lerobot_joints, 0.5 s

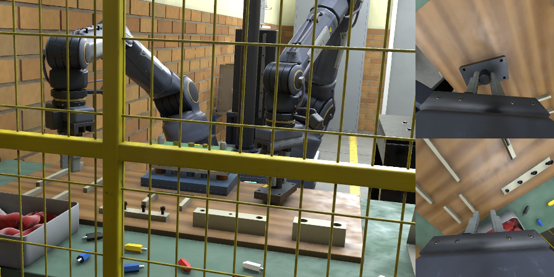R joints 5 55 20 44 -36 86 -140, 646 -229 105, 0 0 -100, 49 87 0, 26. L joints -17 27 -8 106 -20 52 81, 437 162 62, -1 0 -100, 84 -54 0, 25. Torso joints 480. Base. Camera 1566 296 376, -95 -25 -20, -26 96 4
{"right_j1.pos": 4.9, "right_j2.pos": 55.4, "right_j3.pos": 19.7, "right_j4.pos": 44.2, "right_j5.pos": -35.9, "right_j6.pos": 85.7, "right_j7.pos": -139.6, "right_grip.pos": 24, "left_j1.pos": -17.3, "left_j2.pos": 27.5, "left_j3.pos": -8.0, "left_j4.pos": 106.1, "left_j5.pos": -20.4, "left_j6.pos": 52.2, "left_j7.pos": 81.0, "left_grip.pos": 22, "t1.pos": 479.7, "forward.pos": 0.0, "left.pos": 0.0, "turn_left.pos": 0.0}

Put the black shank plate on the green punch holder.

{"right_j1.pos": 4.9, "right_j2.pos": 55.4, "right_j3.pos": 19.7, "right_j4.pos": 44.3, "right_j5.pos": -35.9, "right_j6.pos": 85.6, "right_j7.pos": -139.6, "right_grip.pos": 24, "left_j1.pos": -23.1, "left_j2.pos": 21.7, "left_j3.pos": 1.8, "left_j4.pos": 98.0, "left_j5.pos": -20.0, "left_j6.pos": 70.0, "left_j7.pos": 59.8, "left_grip.pos": 0, "t1.pos": 480.2, "forward.pos": 0.1, "left.pos": 0.0, "turn_left.pos": 0.0}
